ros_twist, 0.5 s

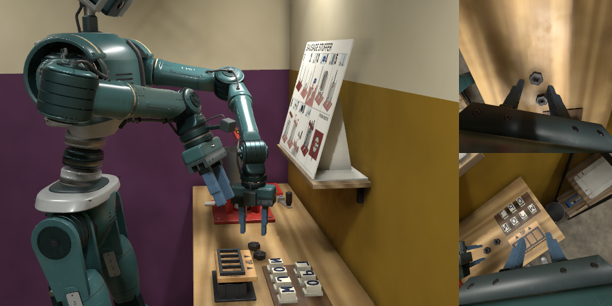R 392 -266 1025, 41 -10 -91, -23 -97 0, 40. L 440 -5 859, -1 -1 -100, 98 -19 0, 46. Base. Camera 504 -1284 1326, -10 98 -20, 100 9 -1

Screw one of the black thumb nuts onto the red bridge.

right_twist: {linear: {x: 0.000, y: 0.000, z: 0.000}, angular: {x: 0.00, y: 0.00, z: 0.00}}
right_gripper: {position: 0.040}
left_twist: {linear: {x: 0.001, y: 0.007, z: -0.037}, angular: {x: 0.00, y: 0.00, z: 0.00}}
left_gripper: {position: 0.044}
cmd_vel: {linear: {x: 0.000, y: 0.000}, angular: {z: 0.000}}
